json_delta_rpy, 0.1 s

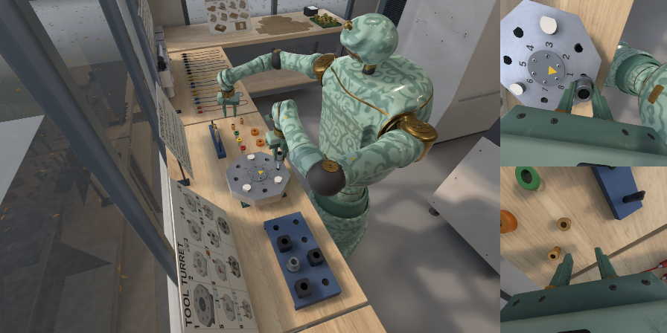R 478 -477 858, 1 0 -100, 94 -35 1, 42. L 380 -4 954, 0 -8 -100, -100 -1 0, 30. Base. Camera 674 628 1621, -18 -66 -73, -96 29 -3

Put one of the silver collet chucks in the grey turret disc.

{"left": {"position": {"x": 0.5, "y": -0.1, "z": -3.6}, "grip": 0.00}}
